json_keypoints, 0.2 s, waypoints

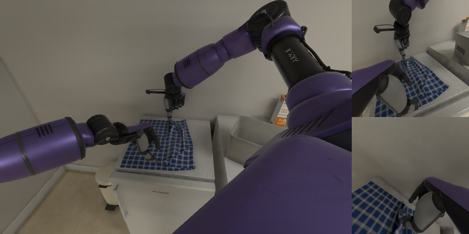R 870 -602 104, 1 0 -100, 75 -67 0, 37, tips 26 38 217, 27 125 219, 11 77 130, -17 70 116, -37 68 104. L 630 -331 104, -29 -30 -91, -72 70 0, 36, tips 26 -38 217, 27 -125 219, 11 -76 130, -17 -71 116, -37 -69 104. Head -38 34. Camera 114 -55 727, 65 -51 -57, -61 -79 1
{"right": {"points": [869.6, -602.2, 223.6, 849.1, -582.9, 103.5, 891.4, -620.7, 103.7], "thumb": [26.1, 38.2, 217.4], "index": [26.8, 125.5, 219.4], "middle": [11.2, 76.8, 130.1], "ring": [-17.2, 70.3, 115.6], "little": [-36.8, 68.5, 104.2]}, "left": {"points": [664.5, -294.6, 212.9, 609.7, -311.1, 103.8, 649.7, -350.2, 104.0], "thumb": [26.1, -38.3, 217.4], "index": [26.8, -125.0, 219.3], "middle": [11.1, -76.1, 130.0], "ring": [-17.4, -70.7, 115.6], "little": [-37.0, -68.6, 104.4]}, "head": [-0.661, 0.593]}

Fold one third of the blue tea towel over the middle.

{"right": {"points": [869.0, -602.0, 224.2, 848.6, -582.8, 104.2, 890.7, -620.4, 104.3], "thumb": [26.9, 38.9, 217.4], "index": [26.4, 124.9, 219.3], "middle": [11.2, 76.5, 129.7], "ring": [-17.2, 70.4, 115.9], "little": [-36.5, 68.5, 104.2]}, "left": {"points": [664.3, -294.4, 213.3, 609.3, -310.9, 104.3, 649.4, -350.2, 104.4], "thumb": [26.1, -38.8, 217.4], "index": [26.5, -125.2, 219.3], "middle": [10.9, -76.0, 130.0], "ring": [-17.5, -70.9, 114.7], "little": [-36.6, -68.5, 104.2]}, "head": [-0.661, 0.590]}
